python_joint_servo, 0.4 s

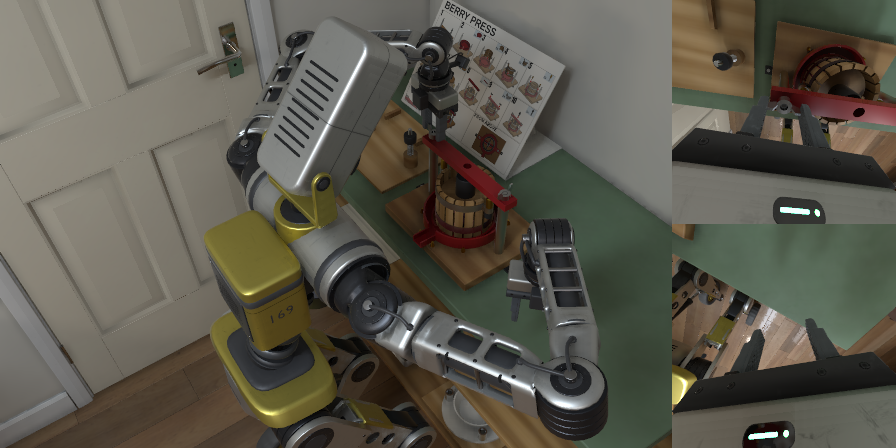R joints 121 71 -116 129 -80 87 12, 330 -271 151, 0 0 -100, 69 -73 0, 58. L joints 103 44 -89 96 -80 99 -132, 460 201 213, 0 0 -100, -7 -100 0, 43. Torso joints 329. Base. Camera -283 -771 1198, 31 62 -72, 85 -52 -9
right.servo_j([2.112, 1.241, -2.025, 2.255, -1.399, 1.510, 0.211])
right.gripper.move(0.058)
left.servo_j([1.798, 0.767, -1.557, 1.668, -1.390, 1.725, -2.298])
left.gripper.move(0.043)
torso.move(0.329)
base.move(0.000, 0.000, 0.000)

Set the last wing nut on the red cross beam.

right.servo_j([2.109, 1.239, -2.027, 2.253, -1.402, 1.508, 0.210])
left.servo_j([1.781, 0.764, -1.543, 1.663, -1.402, 1.729, -2.841])
left.gripper.move(0.033)
